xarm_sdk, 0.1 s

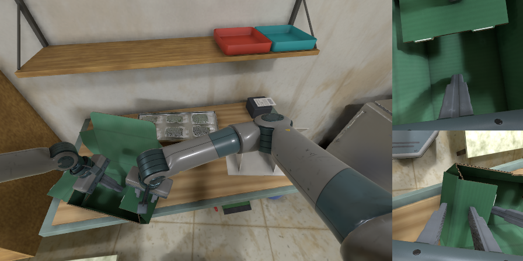R 398 179 925, 12 29 -95, 21 93 31, 43. L 457 317 862, 5 -33 -94, -97 21 -12, 0. Base. Head 0 46. Camera 134 0 1539, 69 0 -72, 0 -100 0
right.set_servo_cartesian([398.0, 178.6, 925.4, 162.1, 2.9, 166.4])
right.set_gripper_position(288)
left.set_servo_cartesian([456.6, 317.2, 862.2, -172.6, -18.0, -104.7])
left.set_gripper_position(0)
base.move(0.0, 0.0, 0.0)
head.move(-0.1, 45.9)

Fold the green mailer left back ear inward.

right.set_servo_cartesian([398.8, 178.5, 913.9, 163.4, 3.3, 166.3])
right.set_gripper_position(287)
left.set_servo_cartesian([470.7, 355.3, 870.5, -172.5, -20.4, -104.5])
